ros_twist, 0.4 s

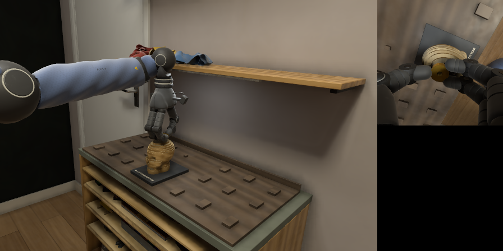R 915 -448 137, 1 -2 -100, -100 -4 -1, 18, tips 0 -24 159, 15 17 159, -15 16 159. Base. Camera 193 -950 441, 84 47 -28, 50 -86 4

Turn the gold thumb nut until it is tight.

twist: {linear: {x: -0.002, y: -0.003, z: 0.001}, angular: {x: -0.02, y: 0.03, z: 1.80}}
gripper: {position: 0.026}
thumb: {thumb_x: 0.000, thumb_y: -0.020, thumb_z: 0.004}
index: {index_x: 0.000, index_y: 0.015, index_z: 0.002}
middle: {middle_x: 0.000, middle_y: 0.015, middle_z: 0.001}
cmd_vel: {linear: {x: 0.000, y: 0.000}, angular: {z: 0.000}}
